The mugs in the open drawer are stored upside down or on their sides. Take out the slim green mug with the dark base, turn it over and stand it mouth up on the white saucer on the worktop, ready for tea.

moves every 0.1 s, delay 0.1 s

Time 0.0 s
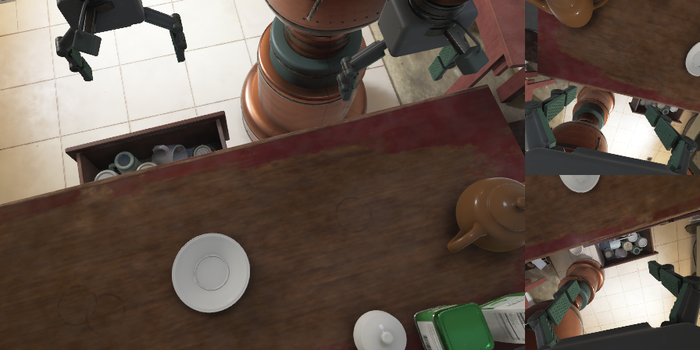C571 R449650350500600500403500475138e418572433 L551648340500600500403500475138e627619371

hold
R499502501
R497505501500500500493e496505501
R492513502e490511501
R486523503500500500487e487515502
R479535505e490511504
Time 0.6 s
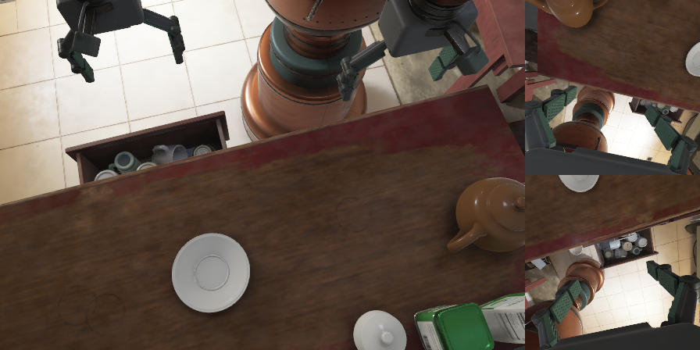C571 R448652350500600500403500475131e417573433 L551648340500600500403500475138e627619371

R473545506500500500488
R469553508 L501500501
R466558508500500501487
R463560508
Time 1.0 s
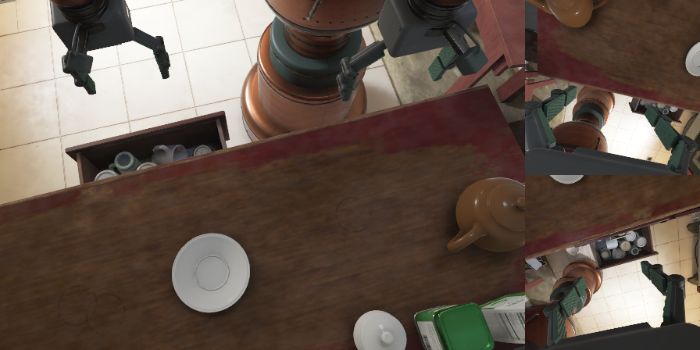C571 R441664351501600500403501475115e415576434 L551648340500600500403500475138e627619371

R462560508499500501487
R462560507
R462560508499500501487
R463560508
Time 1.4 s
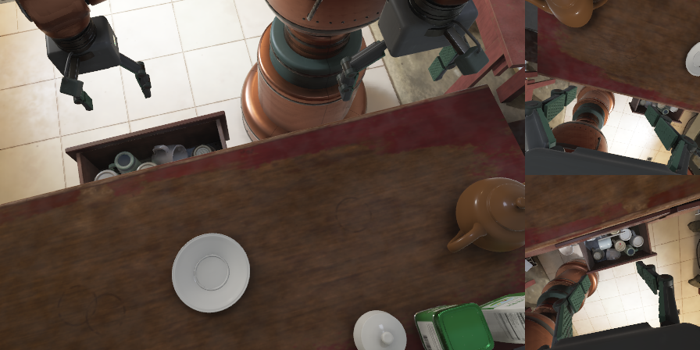C571 R430682353500600501403500475099e414576432 L551648340500600500403500475138e627619371

R463560508500500501487
R464561508
R465561507499500500487
R468562507
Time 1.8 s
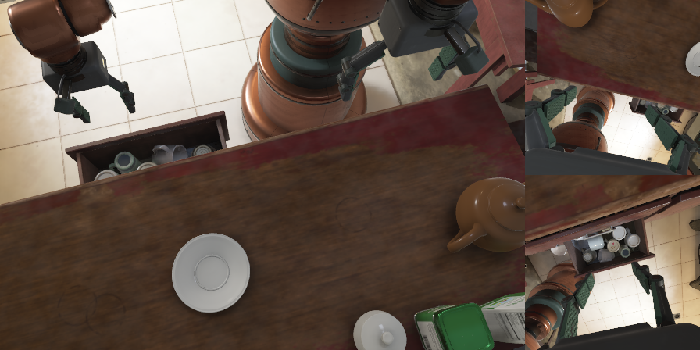C571 R418701355500600501403500475082e412580426 L551648340500600500403500475138e627619371

R470563506499500501500
R474564506
R478565505
R481566504
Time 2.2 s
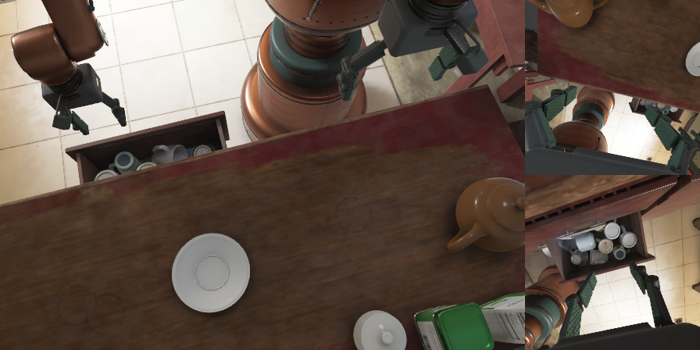C571 R409720357500600501403501475074e408588418 L551648340500600500403500475138e627619371

R484568504
R486569504
R489569503
R491564502
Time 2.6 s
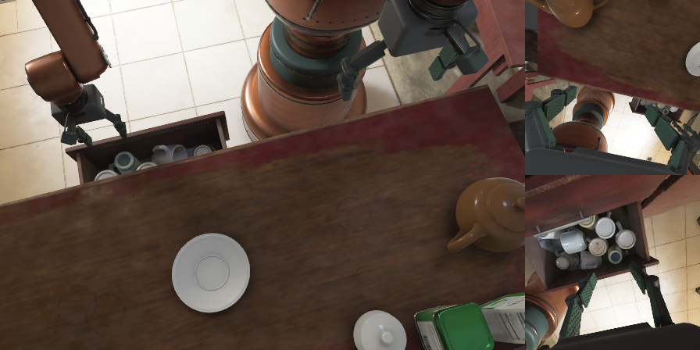C571 R403741358500600501403500475074e404601410 L551648340500600500403500475138e627619371

R493556502
R494543501
R496530501
R498518501
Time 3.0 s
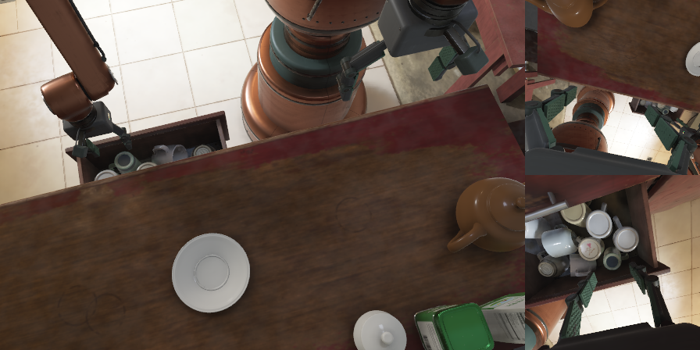C571 R401759359500600501403500475074e401616405 L551648340500600500403500475138e627619371

R499509501
hold
hold
hold
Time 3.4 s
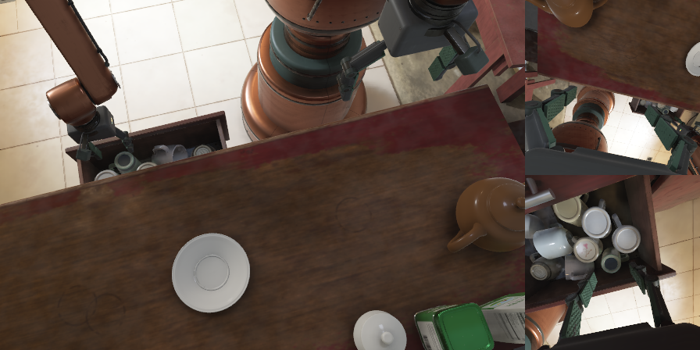C571 R400764359500600500403500475074e400620404 L551648340500600500403500475138e627619371

R501501500
R501504500
R502509500
R502514500
R502519501
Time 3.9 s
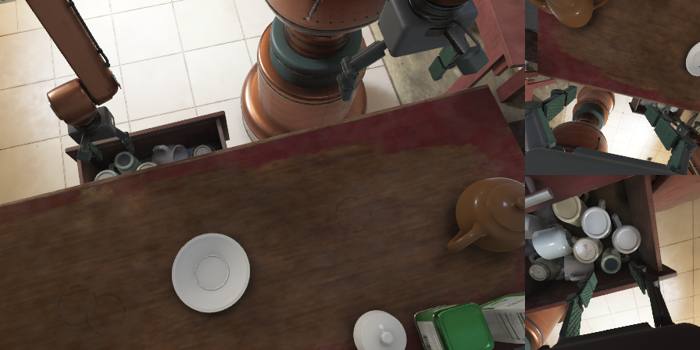C571 R400764359500600500403500475074e400621404 L551648340500600500403500475138e627619371

R502523501
R501524501
R502526501
R501526501
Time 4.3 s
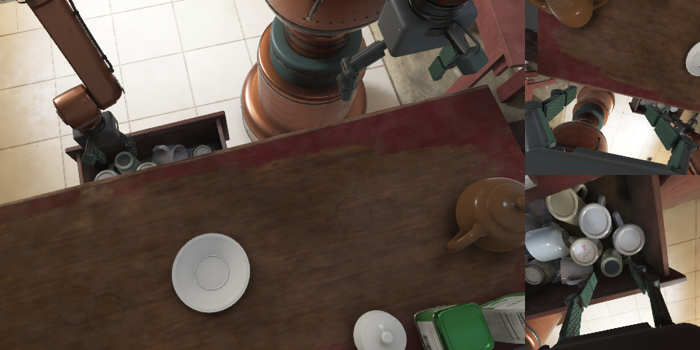C571 R401770359500600500403500475074e400627403 L551648340500600500403500475138e627619371

R501526501
R500524500e502520494
R500521500
R500516499
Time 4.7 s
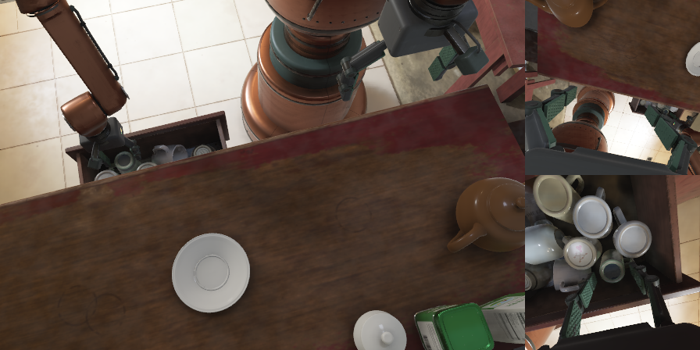C571 R401779359500600500403500475074e400634402 L551648340500600500403500475138e627619371

R500511500
hold
hold
hold
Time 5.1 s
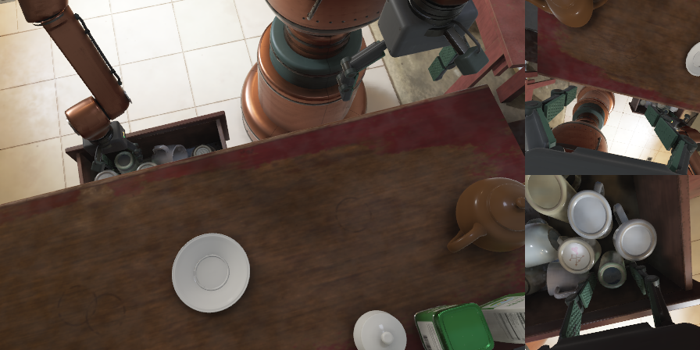C571 R401784359500600500403500475074e401638400 L551648340500600500403500475138e627619371

R500500500
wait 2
R500500500500500500460
R500499500500500500460
R500499500500500500460
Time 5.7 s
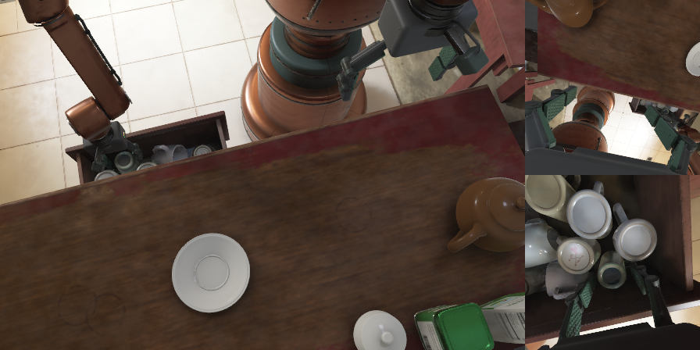C571 R401784359500600500403500475073e401638400 L551648340500600500403500475138e627619371

R500499500500500500460
R500499500500500500460
R500500500500500500490
R500500500500500500490
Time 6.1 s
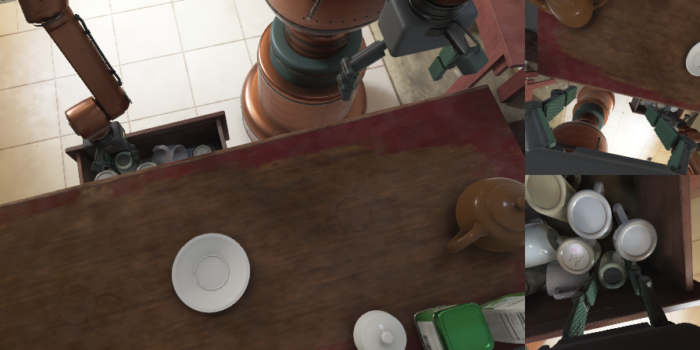C571 R401784359500600500403500475057e401638400 L551648340500600500403500475138e627619371

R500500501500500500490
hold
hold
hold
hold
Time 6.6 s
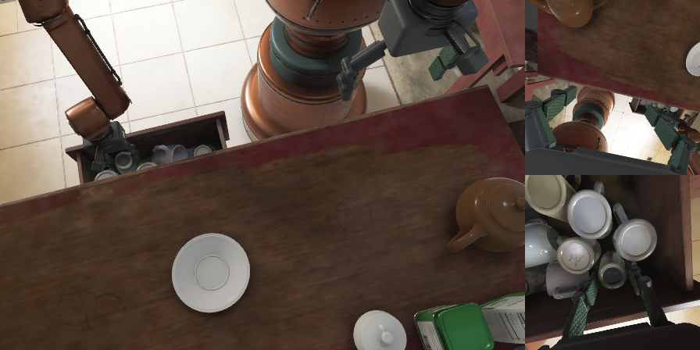C571 R401784359500600500403500475057e401638400 L551648340500600500403500475138e627619371

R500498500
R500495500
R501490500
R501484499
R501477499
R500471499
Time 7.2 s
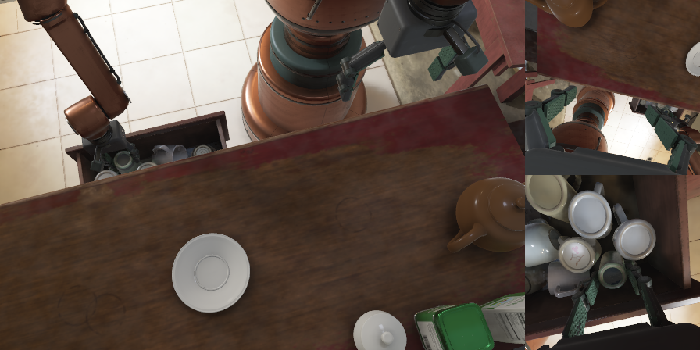C571 R401782359500600500403500475057e400636401 L551648340500600500403500475138e627619371

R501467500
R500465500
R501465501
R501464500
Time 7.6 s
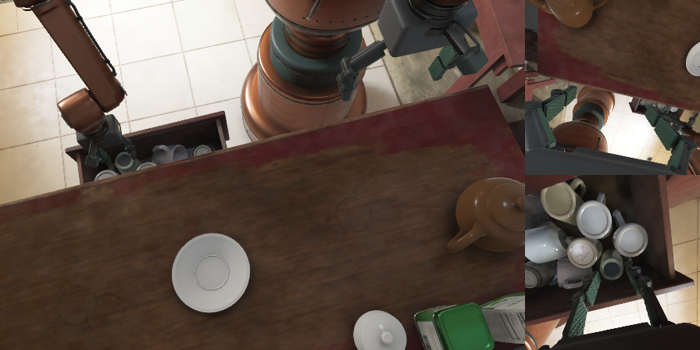C571 R401773359499600500403499475058e400628402 L551648340500600500403500475138e627619371

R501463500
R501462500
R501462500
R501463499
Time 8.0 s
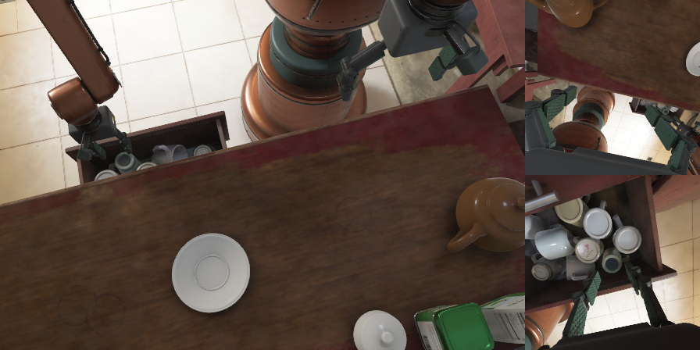C571 R401763359500600500403499475058e400618405 L551648340500600500403500475138e627619371

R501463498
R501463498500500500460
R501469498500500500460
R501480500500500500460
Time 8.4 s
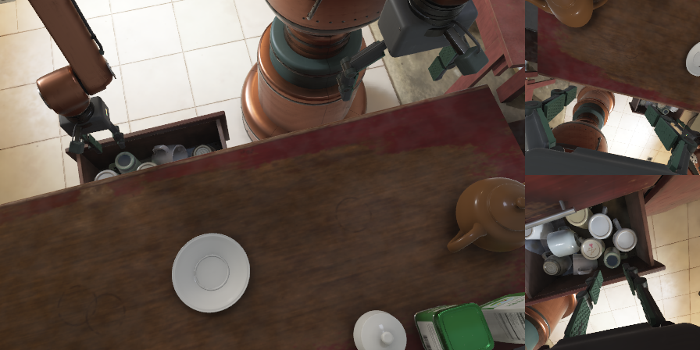C571 R401751358500600500403499475046e402609407 L551648340500600500403500475138e627619371

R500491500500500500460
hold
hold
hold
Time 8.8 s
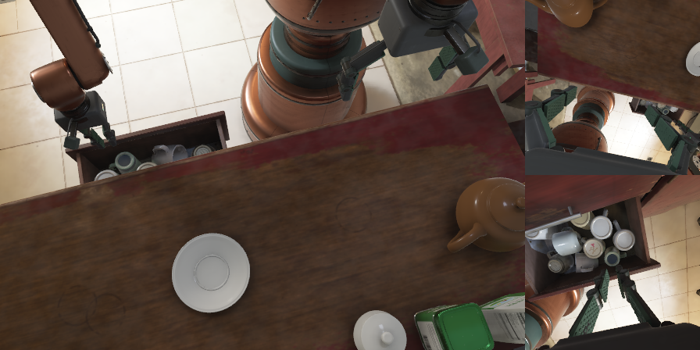C571 R401746358499600500403499475014e403605409 L551648340500600500403500475138e627619371

hold
R501501501500500500540
R501504501500500500540
R501508501500500500540
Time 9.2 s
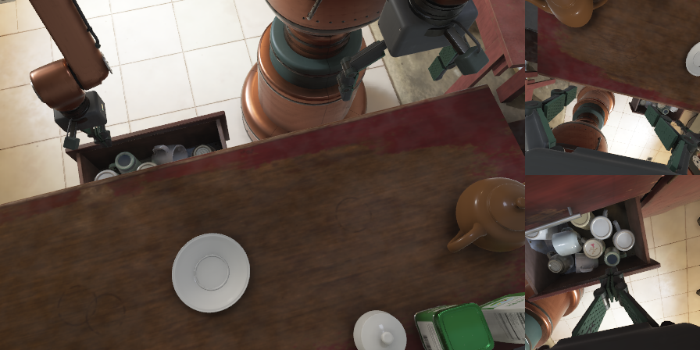C571 R401746358499600500403499475000e403605409 L551648340500600500403500475138e627619371

R500513501500500500540
R500518501500500500540
R500522501500500500540
R501526502500500500540
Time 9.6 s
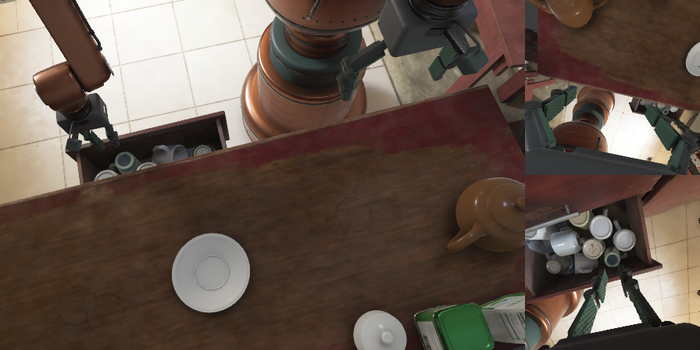C571 R401748358500600500403499475026e402608408 L551648340500600500403500475138e627619371

R500527501500500500534
R501529502
R500528501
R500528502
